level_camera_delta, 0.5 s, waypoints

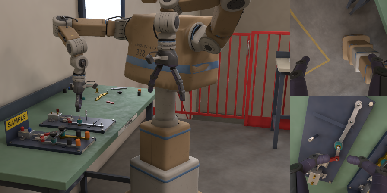R -314 528 1619, -6 100 1, 6 1 -100, 32, tips 0 -25 130, 0 24 130. L 70 320 1180, 0 100 0, -69 0 72, 126, tips 0 75 146, 0 -74 147. Base. Camera 1472, 0 27 96, 100 0 0

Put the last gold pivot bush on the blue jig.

R500500499500500500501t500500500i500500500 L500500499500500500500 B505500467
